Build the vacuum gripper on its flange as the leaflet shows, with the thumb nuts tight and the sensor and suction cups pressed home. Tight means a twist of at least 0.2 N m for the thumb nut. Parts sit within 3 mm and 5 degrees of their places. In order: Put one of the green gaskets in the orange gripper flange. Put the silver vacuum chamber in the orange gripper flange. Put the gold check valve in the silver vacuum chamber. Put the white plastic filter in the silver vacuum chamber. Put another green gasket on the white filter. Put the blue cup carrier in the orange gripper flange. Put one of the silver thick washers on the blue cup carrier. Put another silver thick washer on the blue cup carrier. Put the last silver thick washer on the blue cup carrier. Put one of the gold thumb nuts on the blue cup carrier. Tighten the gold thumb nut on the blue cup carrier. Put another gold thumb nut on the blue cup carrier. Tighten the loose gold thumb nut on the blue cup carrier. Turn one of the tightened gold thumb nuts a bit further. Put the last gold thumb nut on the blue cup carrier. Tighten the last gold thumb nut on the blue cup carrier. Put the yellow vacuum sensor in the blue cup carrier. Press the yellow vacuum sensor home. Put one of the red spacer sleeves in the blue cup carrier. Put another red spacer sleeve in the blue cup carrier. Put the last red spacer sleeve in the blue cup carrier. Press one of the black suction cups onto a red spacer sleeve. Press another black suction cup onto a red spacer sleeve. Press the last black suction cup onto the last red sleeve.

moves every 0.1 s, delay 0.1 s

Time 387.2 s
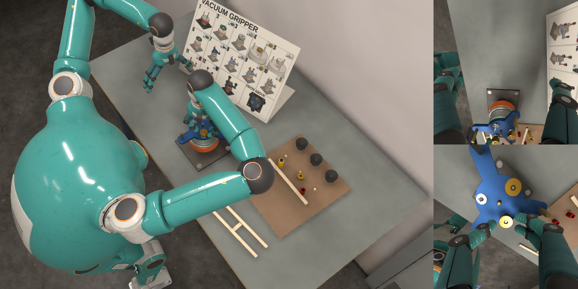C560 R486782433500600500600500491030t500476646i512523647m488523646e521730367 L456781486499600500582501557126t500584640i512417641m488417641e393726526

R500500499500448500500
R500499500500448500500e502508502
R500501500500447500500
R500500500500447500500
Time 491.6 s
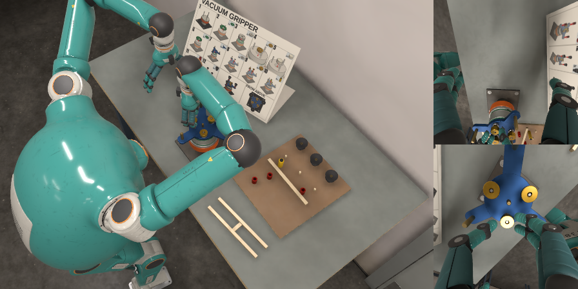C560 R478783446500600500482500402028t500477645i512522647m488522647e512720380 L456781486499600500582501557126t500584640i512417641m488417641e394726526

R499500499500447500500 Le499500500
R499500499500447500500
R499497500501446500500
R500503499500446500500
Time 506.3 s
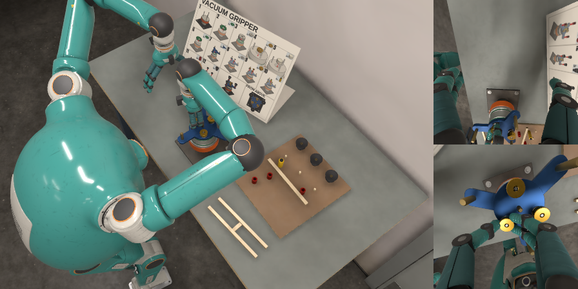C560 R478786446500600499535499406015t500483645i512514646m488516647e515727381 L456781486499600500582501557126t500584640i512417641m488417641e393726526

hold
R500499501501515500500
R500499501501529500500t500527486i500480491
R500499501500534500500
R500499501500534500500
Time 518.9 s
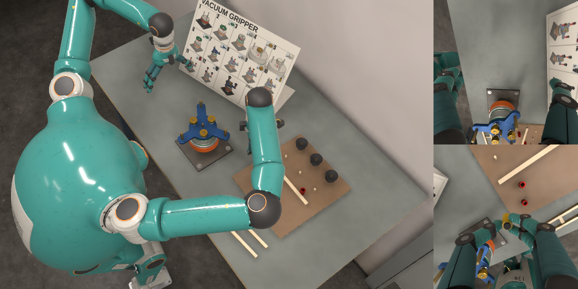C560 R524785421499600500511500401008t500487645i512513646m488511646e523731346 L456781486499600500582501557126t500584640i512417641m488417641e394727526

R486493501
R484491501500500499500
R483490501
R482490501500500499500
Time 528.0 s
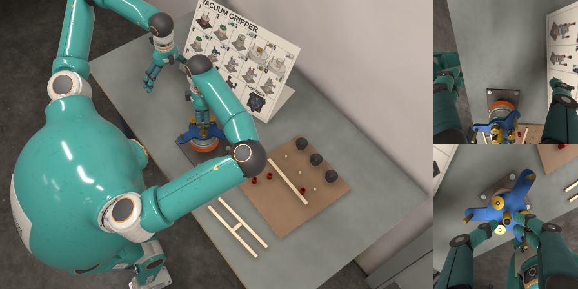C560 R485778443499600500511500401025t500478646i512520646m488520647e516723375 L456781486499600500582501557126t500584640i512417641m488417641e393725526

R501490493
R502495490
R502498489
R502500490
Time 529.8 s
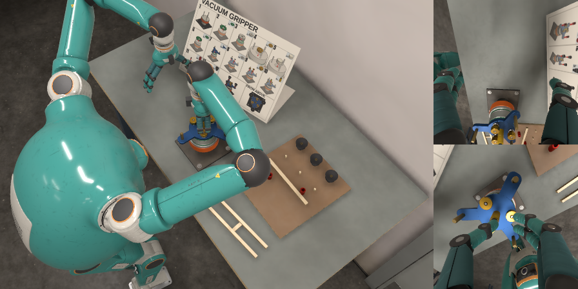C560 R486777437500600501511501401024t500479645i512520646m488520647e517722368 L456781486499600500582501557126t500584640i512417641m488417641e393725526

R500506500
R500507499
hold
Rt500497502
hold
Rt500496502
R500505499
R500504499
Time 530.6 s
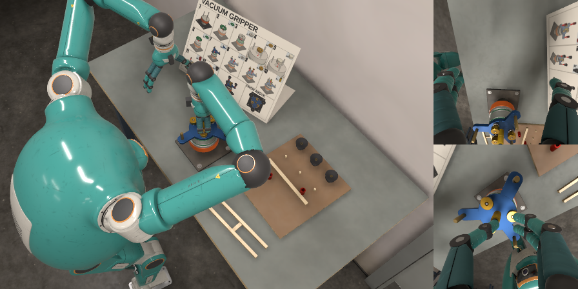C560 R486777437500600502511502401023t500480645i512520646m488520647e518722368 L456781486499600500582501557126t500584640i512417641m488417641e393725526

R501503499t500495502
R503502499
hold
R503503500
hold
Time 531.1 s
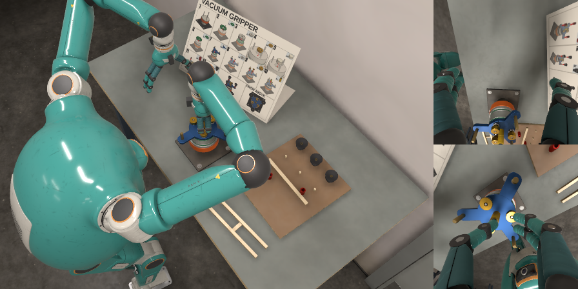C560 R486777437499600501511501401025t500478646i512520646m488520647e518722368 L456781486499600500582501557126t500584640i512417641m488417641e393726526

hold
hold
R500499500t500495501i500501500m500501499e497495501
R501494499499501500500m500501500
R511491491500502500500
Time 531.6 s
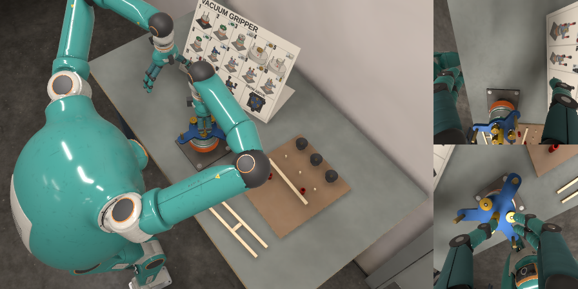C560 R486777437499600501511501401026t500477646i512520646m488521647e517721368 L456781486499600500582501557126t500584640i512417641m488417641e393726526

R522489483500504500500t500501500
R529497477500505500500t500503499
R532502476500506500500
R532505476499507500500t500502499
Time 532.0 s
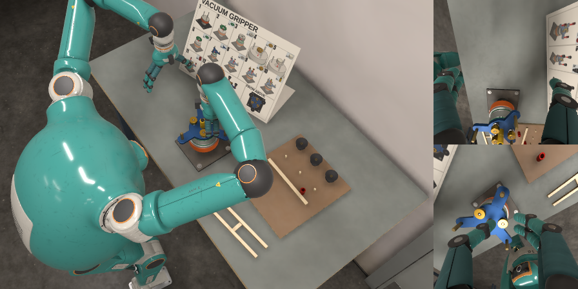C560 R494774430499600501506501400029t500475646i512521646m488522647e519721359 L456781486499600500582501557126t500584640i512417641m488417641e393727526

R531508476499507500500
R529514479500506500500
R527520481500506499500e503508477
R525524483500507499500 Le499498500
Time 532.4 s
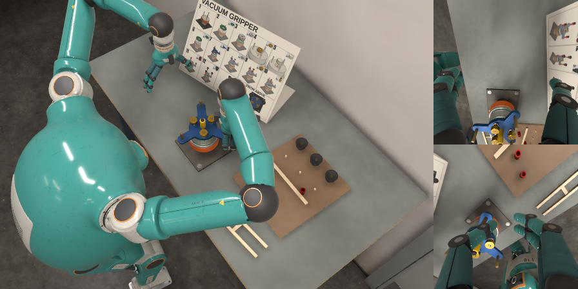C560 R508777420499600500496500400027t500477645i512521646m488522647e521726346 L456781486499600500582501557126t500584640i512417641m488417641e394727526

R524526485500507500500e502510482
R524532484499506501500
R524522486501506499500
R521531485500506500500
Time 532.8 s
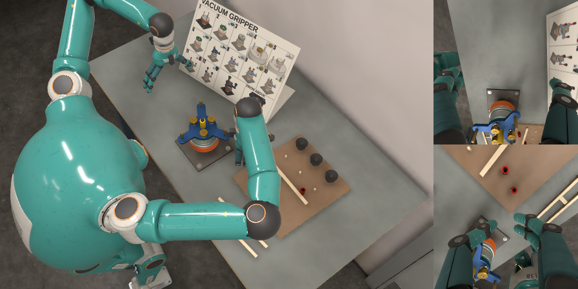C560 R518788413500600501487501401027t500477645i512521646m488522647e522730338 L456781486499600500582501557126t500584640i512417641m488417641e393725526

R520531488500505500500
R515535491
R510536494
R505527496
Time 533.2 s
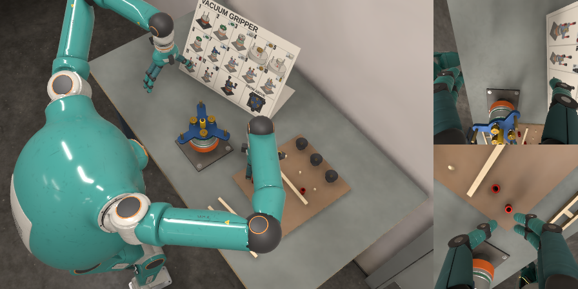C560 R527802408499600500480500402027t500477645i512521646m488522647e523737333 L456781486499600500582501557126t500584640i512417641m488417641e393725526

R501514499
R499505500500500499500
hold
R500500500
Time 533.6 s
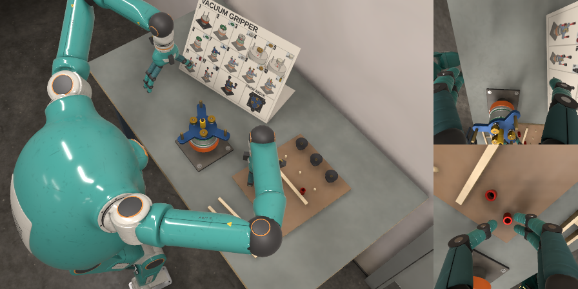C560 R528810407499600500480500402027t500477645i512521646m488522647e524740333 L456781486499600500582501557126t500584640i512417641m488417641e393725526

hold
hold
R501503500
R501506499
R500507499
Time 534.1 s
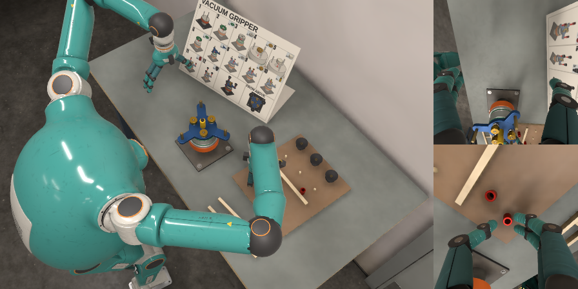C560 R528811407500600500480500402027t500477645i512521646m488522647e524740333 L456781486499600500582501557126t500584640i512417641m488417641e393725526

R500506500
R500506500
R500505500
hold
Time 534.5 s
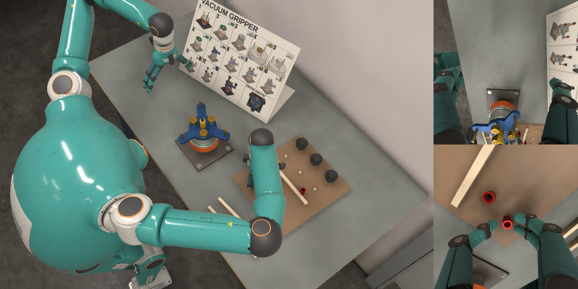C560 R528813407500600500480500402027t500477645i512521646m488522647e524742333 L456781486499600500582501557126t500584640i512417641m488417641e393725526

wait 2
Rt500505500i500496500m500494500
hold
R499500500t500505500i500496500m500494500
Rt500505500i500496500m500494500
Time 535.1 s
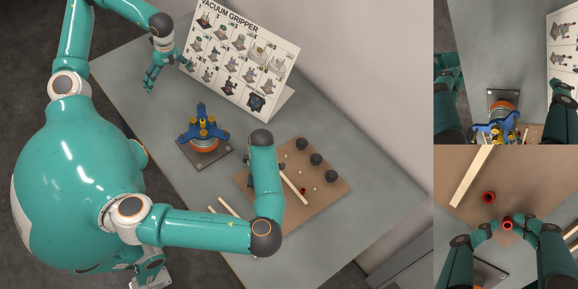C560 R528814407500600500480500402021t500480645i512519646m488518647e524742333 L456781486499600500582501557126t500584640i512417641m488417641e393725526

Rt500505500i500496500m500494500
Rt500505500i500496500m500494500
Rt500505500i500495500m500494499
Rt500499500i500498500m500499499
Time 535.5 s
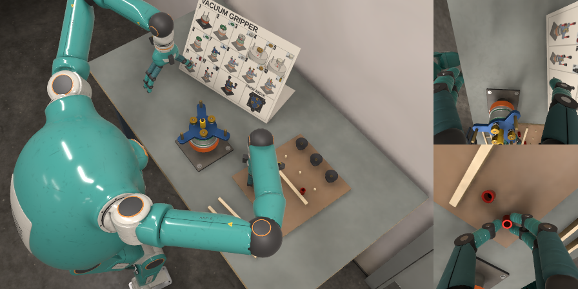C560 R528814407500600500480500402012t500485645i512515646m488513647e524742333 L456781486499600500582501557126t500584640i512417641m488417641e393725526

Rt500503498i500498499m500497498
Rt500506497i500497498m500495498
Rm500496499
hold
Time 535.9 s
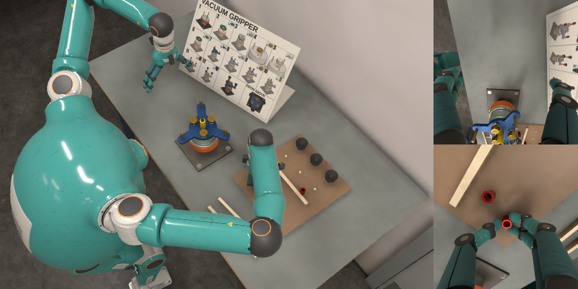C560 R528814407500600500480500402010t500485645i512514647m488511646e524742333 L456781486499600500582501557126t500584640i512417641m488417641e393725526

hold
Ri500496499
hold
hold
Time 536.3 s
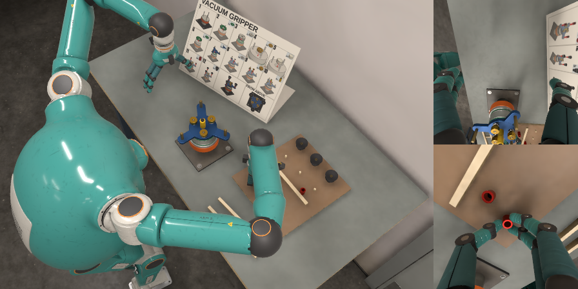C560 R528814407500600500480500402008t500487645i512514646m488510647e524742333 L456781486499600500582501557126t500584640i512417641m488417641e393725526

hold
Rt500503499
Rt500502499i500497499m500498499
hold
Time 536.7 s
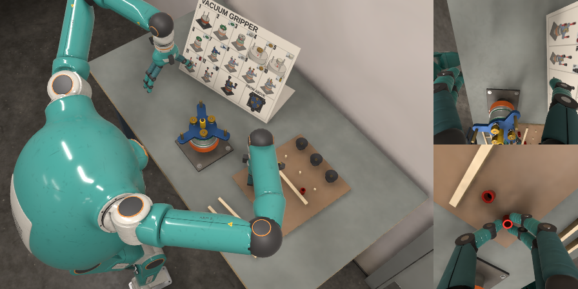C560 R528814407500600500480500402008t500487645i512514646m488510647e524742333 L456781486499600500582501557126t500584640i512417641m488417641e393725526

hold
R500499500t500503499m500499500
R500498500
R500496500
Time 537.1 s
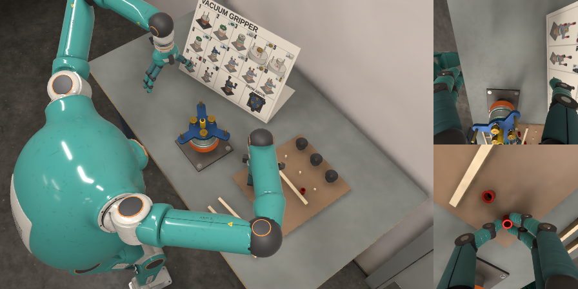C560 R528813407500600500480500402008t500486645i512514646m488510646e524742333 L456781486499600500582501557126t500584640i512417641m488417641e393725526

R500495500
R500494500e499494500
R500494500 Le500504501
R500496500
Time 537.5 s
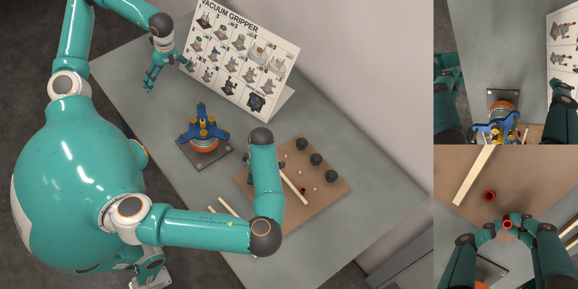C560 R528811407500600500480500402009t500487645i512514646m488510647e524741333 L456781486499600500582501557126t500584640i512417641m488417641e393725526

hold
R501498500
hold
hold
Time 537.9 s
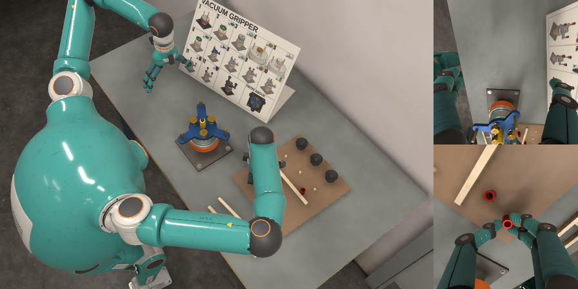C560 R528810406500600500480500402009t500487645i512514646m488510647e524741332 L456781486499600500582501557126t500584640i512417641m488417641e393726526

hold
R499494501500501500500e499494502
R497487503500502500500
R496481504500503500500
R496479504500504500500
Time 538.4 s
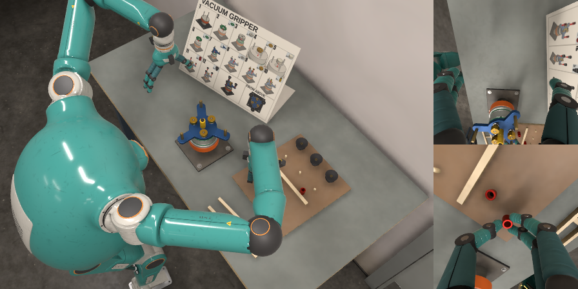C560 R527808407500600500478500402009t500487645i512514646m488510647e523739333 L456781486499600500582501557126t500584640i512417641m488417641e393726526

R496475505500505500500
R496475505500504500500
R495476507500504501500
R493478507500505501500
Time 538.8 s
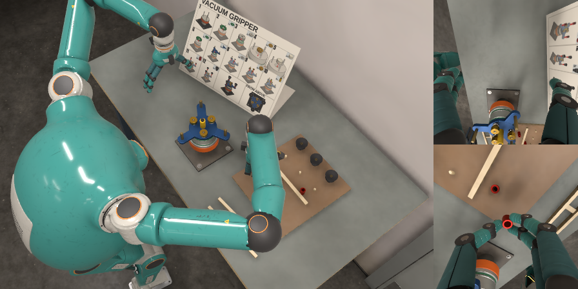C560 R526798409500600501472501404009t500487645i512514646m488510647e523735334 L456781486499600500582501557126t500584640i512417641m488417641e393726526

R491479509500506500500
R490479511500507500500
R490480512499507500500
R490481513499507500500e498487514
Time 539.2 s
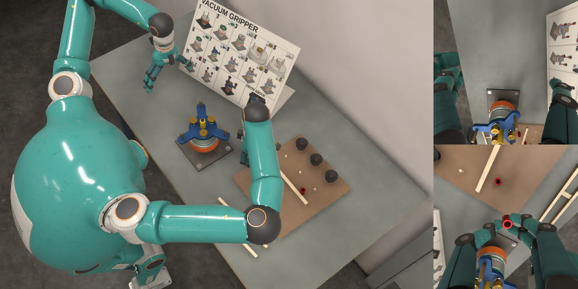C560 R522788413499600501464500407009t500487645i512514646m488510647e522731338 L456781486499600500582501557126t500584640i512417641m488417641e393726526

R489482513500507500500 Le499501500
R489482514501507500500e497488513
R488487513499507501500 Le501505502
R488478515501507499500i500496498m500497499
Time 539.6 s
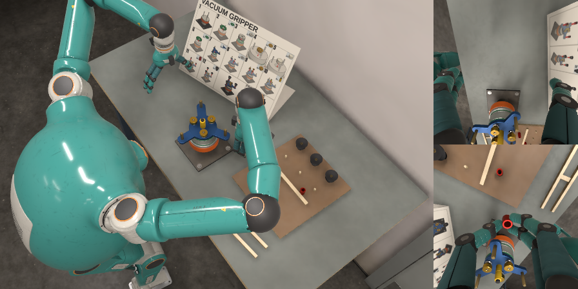C560 R517782418499600500454499411009t500487645i512514646m488510647e522728344 L456782486498600499582502557126t500584640i512417641m488417641e394726526

R486492514499508501500t500504499i500495498
R486488517500508500500t500503499
R484494518500508500500i500497499m500499499
R483497518500508500500t500503499
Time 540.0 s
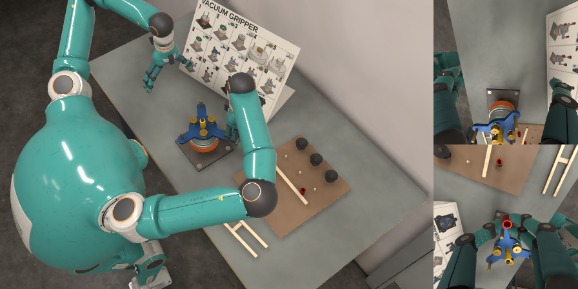C560 R512774425500600500444500417008t500486645i512514646m488510647e520723351 L456781486499600500582501557126t500584640i512417641m488417641e394726526

R486500516500507500500
R488502515500505500500e496495515
R491503511
R494503508
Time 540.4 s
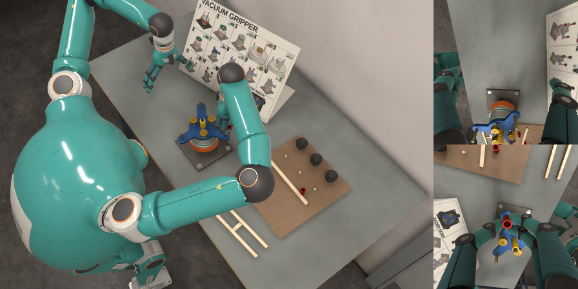C560 R506774433500600500436500423008t500486645i512514646m488510646e519721359 L456781486499600500582501557126t500584640i512417641m488417641e394726526

R497502504
hold
hold
hold
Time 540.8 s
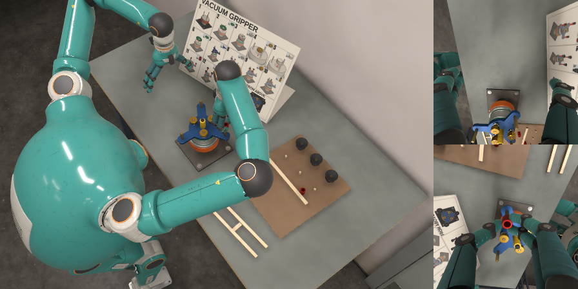C560 R504775435500600500436500423008t500486645i512514646m488510646e518720361 L456781486499600500582501557126t500584640i512417641m488417641e394726526

R500502500
R499503501
R499504500
R500503500
R500503500
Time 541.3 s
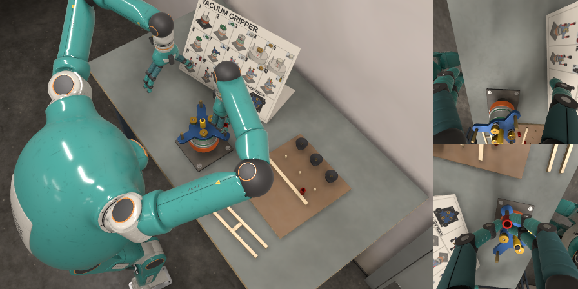C560 R504776435500600500436500423008t500486645i512514646m488510646e518721361 L456781486499600500582501557126t500584640i512417641m488417641e394726526

R500503500
R500503500
R500503500
R500504500
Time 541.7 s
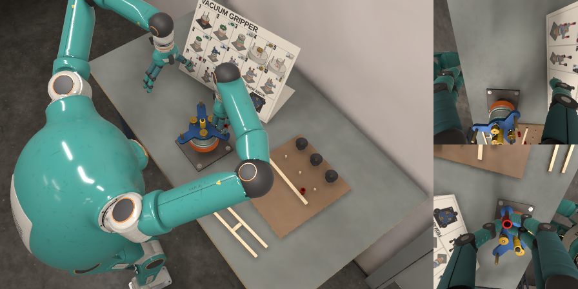C560 R504777435500600500436500423008t500486645i512514646m488510646e519721361 L456781486499600500582501557126t500584640i512417641m488417641e394726526

R500505500i500499500m500498499
R500507500
R500509500
R500509500i500498500m500499500
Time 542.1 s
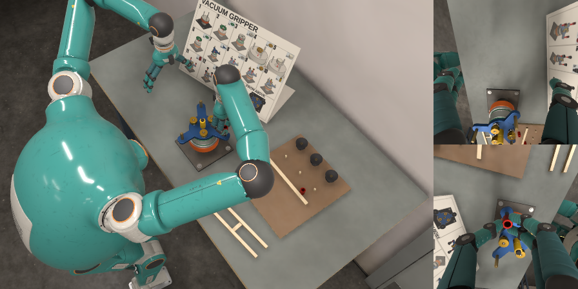C560 R504779435500600500436500423006t500488645i512513646m488509646e519723361 L456781486499600500582501557126t500584640i512417641m488417641e394726526

R500509500
R500508500i500498499
R500506500t500502499i500498499
R500504500
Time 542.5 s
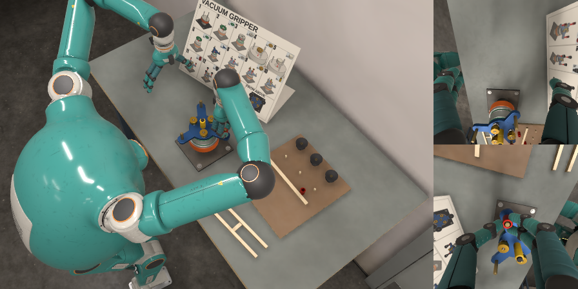C560 R504783435500600500436500423006t500488645i512513646m488509646e520724361 L456781486499600500582501557126t500584640i512417641m488417641e394726526

R500503500m500498500
hold
hold
hold
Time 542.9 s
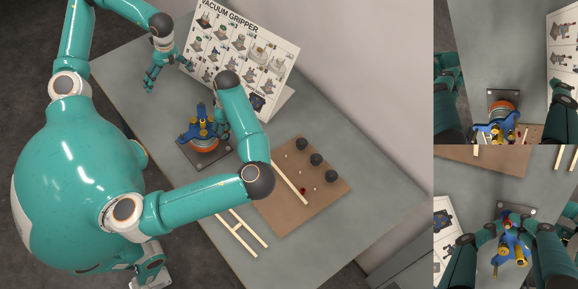C560 R504784435500600500436500423005t500488644i512513646m488508646e520725362 L456781486499600500582501557126t500584640i512417641m488417641e394726526

R500500500t500501500i500499500m500500499
Rt500501500i500499500m500501500
Rt500498500i500502500m500502500
Rt500497500i500503500m500503500
Rt500496500i500504500m500504500
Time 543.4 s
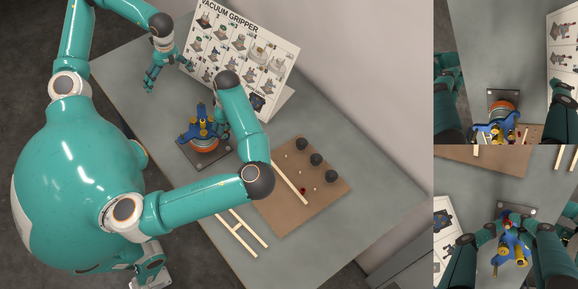C560 R504784435500600500436500423007t500487645i512514646m488509646e520725361 L456781486499600500582501557126t500584640i512417641m488417641e394726526

Rt500492500i500508500m500511500
hold
Ri500504500m500508500
hold
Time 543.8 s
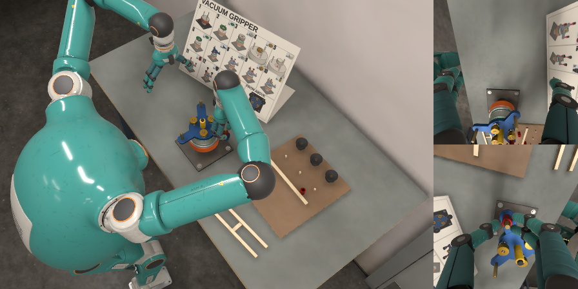C560 R504784435500600500436500423021t500480645i512520646m488517646e520725361 L456781486499600500582501557126t500584640i512417641m488417641e394726526

Rt500498500
hold
Rt500499501
R500499500
R500496500
R502488499
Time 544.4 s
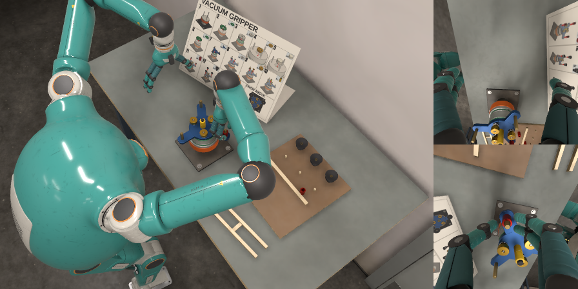C560 R504784435500600500436500423027t500477645i512521646m488521646e520725361 L456781486499600500582501557126t500584640i512417641m488417641e394726526

R505476497500499500500
R512481491500495500500
R522500485500490500500
R530516481500488500500
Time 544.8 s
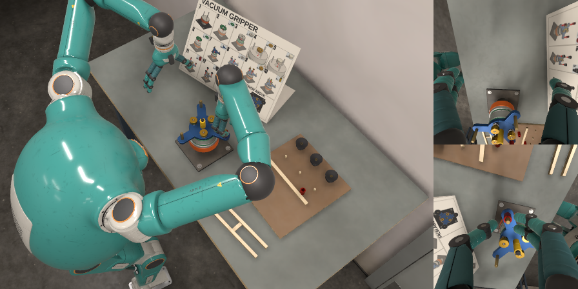C560 R506777433500600500438500421027t500477646i512521646m488521646e519723359 L456781486499600500582501557126t500584640i512417641m488417641e394726526

R533520480500487500500
R533520480500487500500e505512478
R532520480500487500500
R532520480500487500500
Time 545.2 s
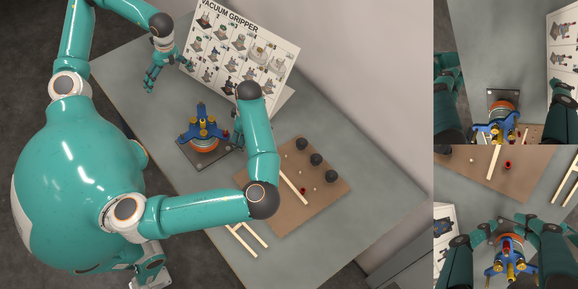C560 R520785425499600500454500411027t500477646i512521646m488521646e522728349 L456781486499600500582501557126t500584640i512417641m488417641e394726526

R533521480500488500500
R532522480500488499500
R529523481500488499500
R523527485500491499500
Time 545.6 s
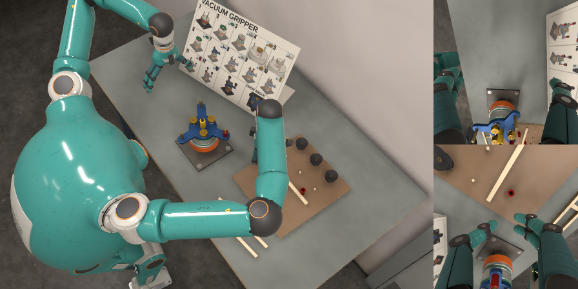C560 R533794416499600500472500404027t500477646i512521646m488521646e524734341 L456781486499600500582501557126t500584640i512417641m488417641e394726526

R515534490
R508533495
R503522498500500500500
R500510500e500500501
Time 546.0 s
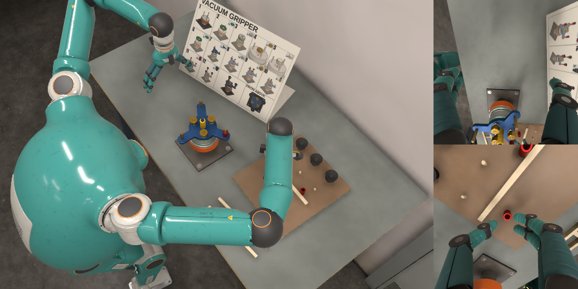C560 R541807411500600500479500402027t500477646i512521646m488521646e525741338 L456781486499600500582501557126t500584640i512417641m488417641e394726526

hold
hold
hold
hold
